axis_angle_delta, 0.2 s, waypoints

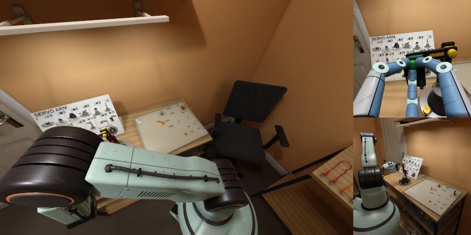R 514 245 1047, 92 -39 3, -30 -75 -59, 13, tips 0 -13 147, 13 8 146, -13 8 146. Base. Head -48 48. Camera 23 151 1553, 45 -50 -74, -74 -67 0

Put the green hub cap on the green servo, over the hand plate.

position: 0.2 -0.1 0.0; gripper: 0.0; thumb: 0.0 0.6 -0.3; index: -0.9 -0.3 -0.4; middle: 0.8 -0.4 -0.4
